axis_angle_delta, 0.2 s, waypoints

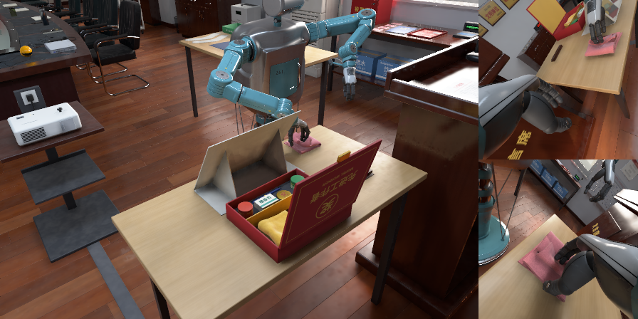R 441 -204 35, 0 0 -100, 4 100 0, 49, tips 15 15 124, 21 78 126, 4 79 126. L 417 164 138, 0 0 -100, -82 58 0, 36, tips 15 -21 124, 21 -72 125, 4 -72 125. Base. Camera 1433 -1270 854, -68 50 -53, 62 79 -5

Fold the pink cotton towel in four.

right position: 0.0 0.1 1.5; rotation: 0.30 -0.18 -0.94 0.5; thumb: 0.0 -0.1 0.0; index: 0.0 0.0 0.0; middle: 0.0 -0.1 0.0
left position: 0.0 0.0 0.0; rotation: -0.69 -0.71 -0.11 0.6; gripper: 3.7; thumb: 0.0 0.0 0.0; index: 0.0 0.0 0.0; middle: 0.0 -0.1 0.0
base: 0.0 0.0 0.0
